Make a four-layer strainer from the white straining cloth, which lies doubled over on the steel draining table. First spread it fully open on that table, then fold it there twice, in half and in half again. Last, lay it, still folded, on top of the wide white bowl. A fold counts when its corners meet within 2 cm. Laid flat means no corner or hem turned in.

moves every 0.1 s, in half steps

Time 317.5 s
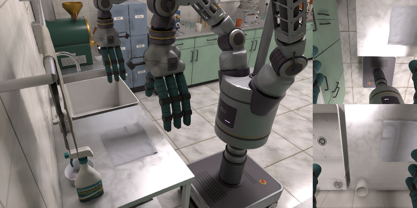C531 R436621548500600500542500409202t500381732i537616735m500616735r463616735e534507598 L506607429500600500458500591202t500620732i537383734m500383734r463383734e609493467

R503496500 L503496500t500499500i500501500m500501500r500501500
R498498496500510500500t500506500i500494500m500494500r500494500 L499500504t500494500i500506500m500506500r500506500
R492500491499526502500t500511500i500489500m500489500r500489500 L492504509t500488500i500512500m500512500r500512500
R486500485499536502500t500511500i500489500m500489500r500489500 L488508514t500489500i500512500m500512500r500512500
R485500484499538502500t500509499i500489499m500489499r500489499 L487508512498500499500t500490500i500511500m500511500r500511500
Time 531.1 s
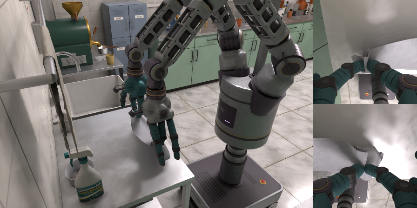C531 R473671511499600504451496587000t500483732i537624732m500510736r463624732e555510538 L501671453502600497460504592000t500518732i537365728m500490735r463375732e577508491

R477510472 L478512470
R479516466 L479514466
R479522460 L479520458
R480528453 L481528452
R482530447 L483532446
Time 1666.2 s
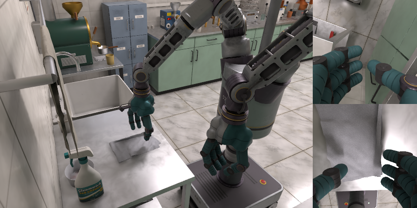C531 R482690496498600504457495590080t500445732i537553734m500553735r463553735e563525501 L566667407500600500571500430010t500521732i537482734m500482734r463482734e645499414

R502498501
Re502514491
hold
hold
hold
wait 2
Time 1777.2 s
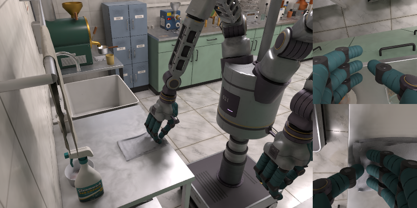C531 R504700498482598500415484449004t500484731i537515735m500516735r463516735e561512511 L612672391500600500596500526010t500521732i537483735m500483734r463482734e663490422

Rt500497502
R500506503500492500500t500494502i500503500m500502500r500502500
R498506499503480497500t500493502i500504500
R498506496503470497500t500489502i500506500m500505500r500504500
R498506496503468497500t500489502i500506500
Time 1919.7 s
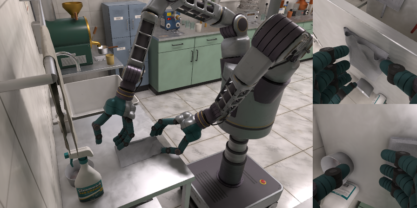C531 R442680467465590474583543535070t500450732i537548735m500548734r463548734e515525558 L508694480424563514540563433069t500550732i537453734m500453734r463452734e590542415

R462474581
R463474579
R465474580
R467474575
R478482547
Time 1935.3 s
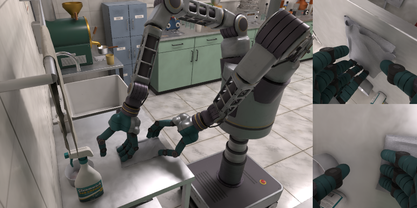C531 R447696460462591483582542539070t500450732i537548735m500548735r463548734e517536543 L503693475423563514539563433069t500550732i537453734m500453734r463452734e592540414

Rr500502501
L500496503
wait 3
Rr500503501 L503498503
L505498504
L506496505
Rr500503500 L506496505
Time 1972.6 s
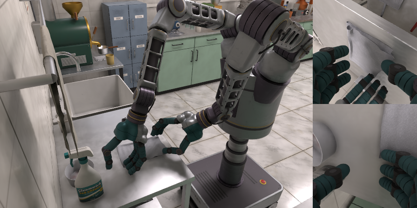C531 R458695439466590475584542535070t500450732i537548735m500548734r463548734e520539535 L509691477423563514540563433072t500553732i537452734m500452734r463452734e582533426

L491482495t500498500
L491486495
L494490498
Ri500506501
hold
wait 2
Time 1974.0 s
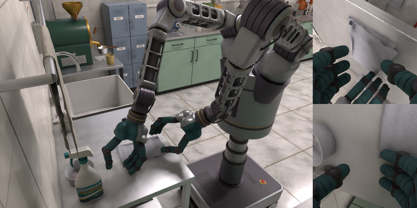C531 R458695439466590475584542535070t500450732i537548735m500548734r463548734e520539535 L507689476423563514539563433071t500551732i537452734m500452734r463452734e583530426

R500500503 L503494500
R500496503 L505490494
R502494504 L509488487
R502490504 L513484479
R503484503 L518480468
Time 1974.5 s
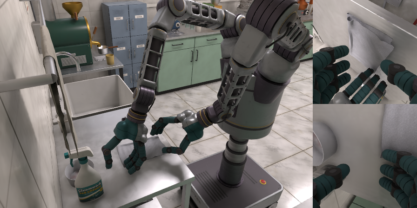C531 R458694439466590474584542535070t500450732i537552736m500548734r463548734e520538536 L509687472423563514540563433071t500551732i537452734m500452734r463452734e586527425

R502478501i500502500 L522474456
R502474501i500497499 L529472448
R500472503i500495499 L530472447
R500478503 L520482465
hold
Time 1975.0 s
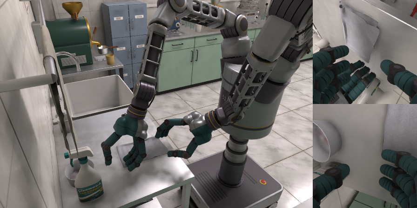C531 R458689438465590474584542535070t500450732i537549735m500548734r463548734e521535537 L515682460423563514539563433071t500551732i537452734m500452734r463452734e598520419

hold
Ri500499500
R502496504
hold
R503496503 L503494503
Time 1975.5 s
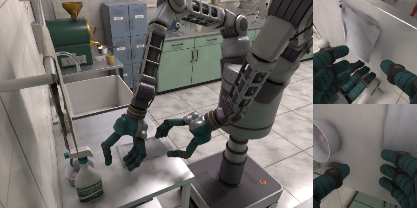C531 R458689439466590474584542535070t500450732i537548735m500548734r463548734e520535538 L514682460423563514539563433071t500551732i537452734m500452734r463452734e598520419

hold
hold
hold
R497482513 L519482466
R494470522 L536466431
R494462529e494480522 L548456412
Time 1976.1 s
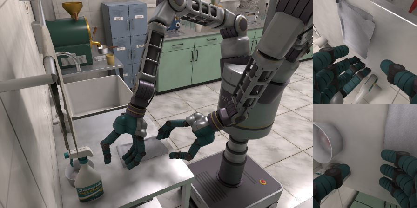C531 R457687440465590474584542535070t500450732i537548735m500548734r463548734e520532539 L517679453423563513540563433071t500551732i537452734m500452734r463452734e605516417

R495464530 L544460416
R492468533 L540464421
R490470536 L536466425
R491472537 L533468431
R493470539 L532470438
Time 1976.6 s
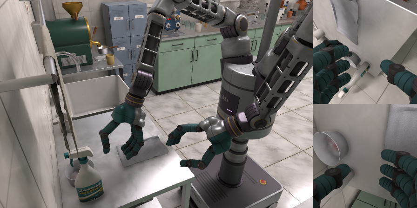C531 R455679449465590474583543535070t500450732i537548735m500548734r463548734e520524547 L527670432424563514539563433071t500551732i537452734m500452734r463452734e625507414

R496472539 L529474446
R493474542 L526476451
R493478544 L520480462
R495480546 L515484471
R495480546 L509488484
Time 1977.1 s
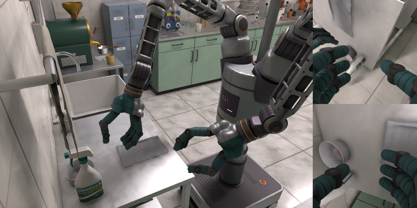C531 R454673459465590474583543535070t500450732i537548735m500548734r463548734e520517555 L533665420423563514539563433071t500551732i537452734m500452734r463452734e634503414

R493482547t500497500i500503500m500503500r500503500 L507492492
R496484550t500491500i500508500m500508500r500508500
R499484552502500501500t500489500i500510500m500510500r500511500
R501484557502500504500r500508500
R506486561503502505500
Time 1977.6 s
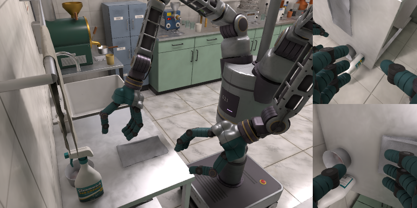C531 R452670472464589474583544535088t500441732i537557735m500557734r463557734e522510562 L534664418423563514539563433071t500551732i537452734m500452734r463452734e635503414

R507486565503502505500i500502500
R508488568506500505500
R508490570508500507500
R511492573506502508500
R513494577506502508500
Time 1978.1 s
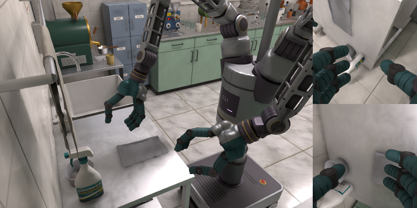C531 R454667489458588477580548536091t500439732i537558735m500558734r463558734e528501565 L534664419423563514539563433071t500551732i537452734m500452734r463452734e635503414

R511496576506502508500
R508498549
hold
R503500503501500498500
hold
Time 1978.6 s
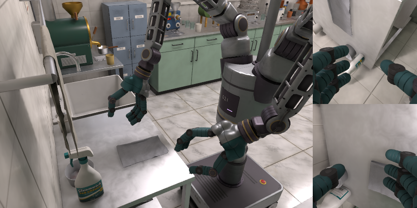C531 R455666499454586479578550537091t500439732i537558735m500558734r463558734e527499572 L534664419423563514539563433071t500551732i537452734m500452734r463452734e635503414

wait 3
R502498504
hold
R502498504
hold
hold
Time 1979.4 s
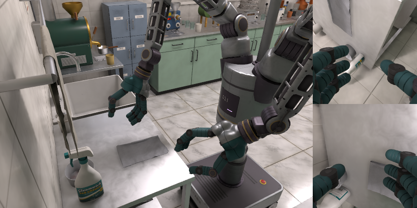C531 R455667499455587479578550537091t500439732i537558735m500558734r463558734e527498571 L534664418423563514539563433071t500551732i537452734m500452734r463452734e635503414

R493496520 L496500526498510487500t500494499i500505500m500505500r500505500
R484496537 L491506547494520476500t500488499i500511500m500511500r500511500
R479498548e493502520 L486506559489524470500t500487500i500512500m500512500r500512500
R481498547e494502519 L489506559491522468500t500489500i500511500m500511500r500511500
R483496541e494502519 L490506555491522468500t500498500i500501500m500501500r500501500
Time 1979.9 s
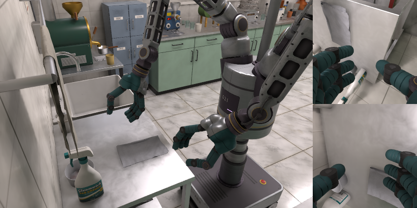C531 R451667507455587479578550537091t500439732i537558735m500558734r463558734e526498576 L533667429439576521539552424047t500539732i537464734m500464735r463464734e629497420

R484496539e493502518 L491508550491520471500t500499500i500501500m500501500r500501500e432478547
R486498538e493504515 L489508546493518475500t500499500e423482552
R487498534 L490508542493518478500t500496499i500503500m500503500r500503500e415484561
R488496529 L492508543493516478500t500497500e407486570
R489496531 L492510543493516478500i500501500m500501500r500501500e406490575
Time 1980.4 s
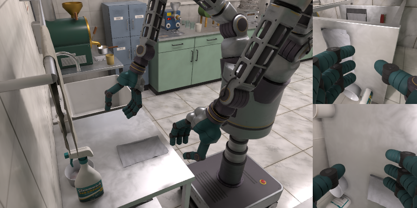C531 R447667515455587479578550537091t500439732i537558735m500558734r463558734e526498582 L531670441460589524535539415042t500536731i537466734m500466735r463466734e612492434

R489496531 L490510545493516478500t500500501i500501500m500501500r500501500e402494582
R491498529 L492510543493514478500t500499500i500501500m500501500e400498591
R488498529 L489510546491514477500e397502601
R488498529 L489514549491516474500
R488498532 L487518552491518474500
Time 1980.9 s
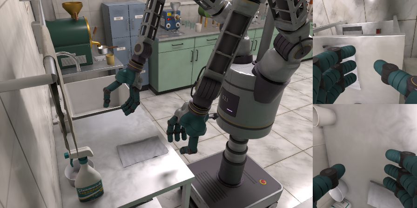C531 R444666523455587479578550537091t500439732i537558735m500558734r463558734e525497587 L529674452481595523529528408040t500535732i537467734m500467734r463467734e590490455

R488496532 L487520555491518477500e397528625
R489496531 L487520555490516478500e400536633
R492494525 L487520555491514479500e411542630
R493496520 L484520552493512483500e427544612
R497498513 L483522547495508488500e445542582
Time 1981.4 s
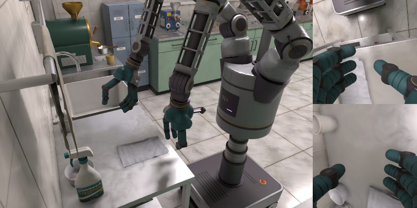C531 R441666530455587479578550537091t500439732i537558735m500558734r463558734e525497591 L525680465502598519520518404039t500535732i537467734m500467734r463467734e569498485

R499496507 L486524541495506493500e459536557
L487524536e470530535
R503496500 L485524535e476528522
L485522535
L485524535502500501500
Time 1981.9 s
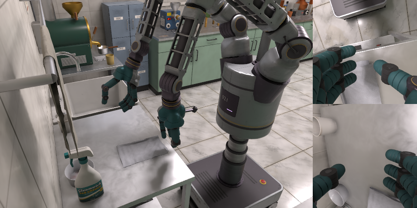C531 R440666531455587479578550537091t500439732i537558735m500558734r463558734e525497592 L521687476506598517518515403039t500535732i537467734m500467734r463467734e562504496

L485524532
L486524525
L489520522
L491518519
L494516513
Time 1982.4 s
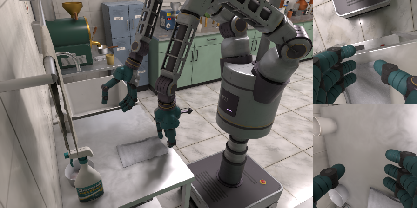C531 R440666531455587479578550537091t500439732i537558735m500558734r463558734e525497592 L517693483506598517518516403039t500535732i537467734m500467734r463467734e558510499

L496514507
L497510503
L497508503503500503500
L499506502
L500504500
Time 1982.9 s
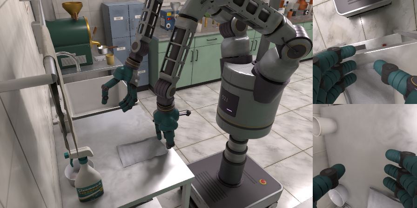C531 R440666531455587479578550537091t500439732i537558735m500558734r463558734e525497592 L515697484506598518518517403039t500535732i537467734m500467734r463467734e556513498

hold
hold
hold
hold
hold
R504496495 L503498497
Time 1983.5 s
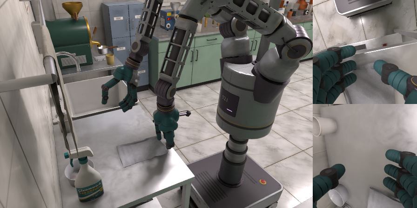C531 R440666531455587479578550537091t500439732i537558735m500558734r463558734e525497592 L515698484505598518518517403039t500535732i537467734m500467734r463467734e556513498

L504498495
hold
R504496498
hold
hold
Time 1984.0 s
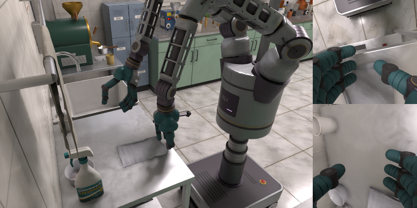C531 R440666531455587479578550537091t500439732i537558735m500558734r463558734e525497591 L515698484505598518518517403039t500535732i537467734m500467734r463467734e556513498

L501500498498500499500r500501500
L500506497496500499500
L500510500493500499500
L502508501493500499500
L500506500493500499500
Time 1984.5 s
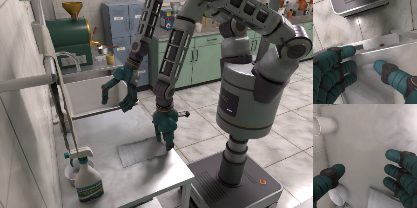C531 R440666531455587479578550537091t500439732i537558735m500558734r463558734e525497591 L515700484506599514518513402039t500535732i537467734m500467734r463468734e554515502

L501504498494500500500
L503502500
hold
L503500500500500500500
Lt500500501
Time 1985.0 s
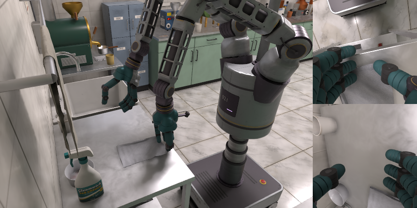C531 R440666531455587479578550537091t500439732i537558735m500558734r463558734e525497591 L515701484506599512518510402039t500534731i537467734m500467734r463468734e554516505

L503500500500500500500
Lt500501501
hold
hold
L502500504t500504501i500498500m500498500r500498500
L500500506500498500500t500505501r500497500
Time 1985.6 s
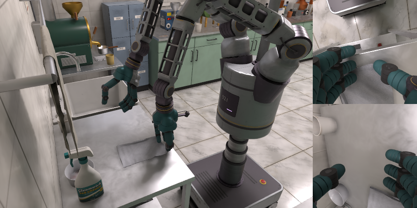C531 R440666531455587479578550537091t500439732i537558735m500558734r463558734e525497591 L514701484506599511518510402040t500535732i537467734m500467734r463467734e554516506

L500500506t500507501i500497500m500497500r500496500
L500500506500498500500
L500500506t500508500i500496500m500496500r500496500
L502500504500500500500i500497500m500497500r500498500
L502500504500500500500t500508500i500496500m500496500r500496500
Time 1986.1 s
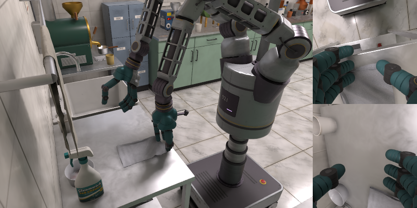C531 R440666531455587479578550537091t500439732i537558735m500558734r463558734e525497591 L514701486507599510520508402051t500542732i537462735m500462735r463463734e554516509

L502500504500498500500t500507500i500497500m500497500
L502500504t500507500i500497500m500497500r500496500
L503500503t500507500i500496500m500496500r500496500
L503500503500500500500t500506501i500497500m500497500
L503500503
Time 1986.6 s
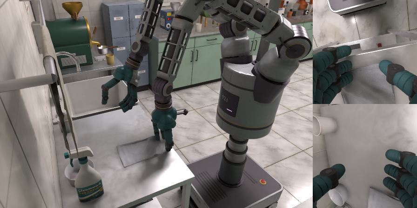C531 R440666531455587479578550537091t500439732i537558735m500558734r463558734e525497591 L513701487506599509521507402063t500548731i537457735m500457735r463458734e554517511

Li500501500m500501500
Lt500498500i500503500m500503500r500501500
L504500498t500494499i500504499m500504499r500503500
hold
Lt500495499r500503500
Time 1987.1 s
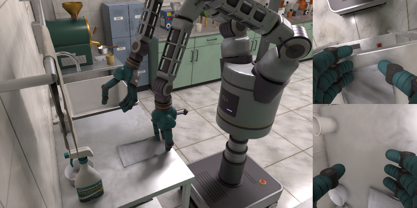C531 R440666531455587479578550537091t500439732i537558735m500558734r463558734e525497591 L514701487507599509521507402056t500545731i537461734m500461734r463460734e554517512

Li500501500m500501500
Lt500499500
Lt500501500
Lt500501501r500500501
L504498498500498500500t500502501i500498501m500498501r500498501
Lt500504501i500494501m500494501r500494500
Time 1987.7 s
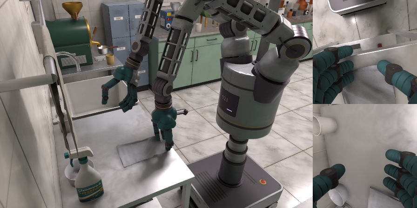C531 R440666531455587479578550537091t500439732i537558735m500558734r463558734e525497591 L514701487506599509521508403055t500544731i537461734m500461734r463461735e554517511

L504498498500498500500t500505501i500492501m500492501r500493500
L504498498500498500500t500506501i500494500m500494500r500493500
Lt500506501r500495500
Lr500496500
L503500497t500504501r500499500
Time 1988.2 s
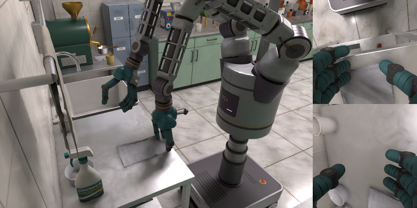C531 R440666531455587479578550537091t500439732i537558735m500558734r463558734e525497591 L514701487506599509522507403067t500549732i537454735m500454735r463452735e554516511

Lt500504500
L503500497500500500500r500501500
hold
hold
L503498500498500499500
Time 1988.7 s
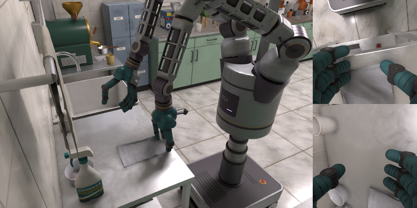C531 R440666531455587479578550537091t500439732i537558735m500558734r463558734e525497591 L514701487507599508522507403069t500551731i537454735m500454735r463453734e554517512

L503494500496500499500t500502501e498506511
L503492503r500501500e498504511
L504488501i500501500m500501500e499502510
L504484498502500501500t500496500i500502500m500502500r500502500e501496496
L504478498504500501500t500493498i500503499m500503499r500502499e504490480
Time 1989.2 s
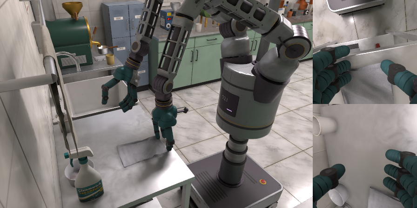C531 R440666531455587479578550537091t500439732i537558735m500558734r463558734e525497591 L514698487507600507523505403068t500551732i537455735m500455735r463454734e554515514

L504472498t500498500i500499500m500499500r500499500
L504466501503500500500r500499500
L506460502
L507462501
L506474500
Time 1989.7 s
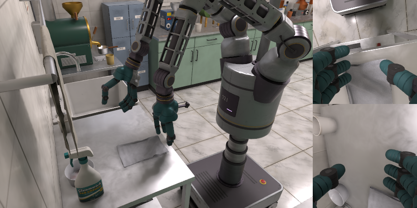C531 R440666531455587479578550537091t500439732i537558735m500558734r463558734e525497591 L515690487506599509523507403068t500550732i537454735m500454735r463454734e558508513

hold
hold
hold
L520484477t500496500i500503500m500503500r500502500
L536470455t500497499i500501500m500501500r500501500
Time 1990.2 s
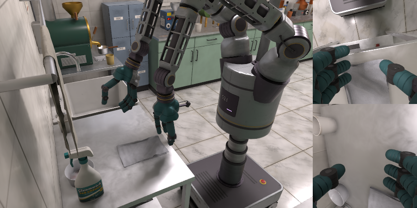C531 R440667531455587479578550537091t500439732i537558735m500558734r463558734e525497591 L517688484507599508522507403065t500548732i537455735m500455735r463455734e559507513

L545462441t500495499i500503500m500503500r500502500
L547462443502498501500t500499500i500501500m500501500r500499500e522472453
L546464444t500497500i500502500m500502500r500501500e521474455
L543466445t500500501r500502500e519478463
L543464445t500498500r500501500e518482470
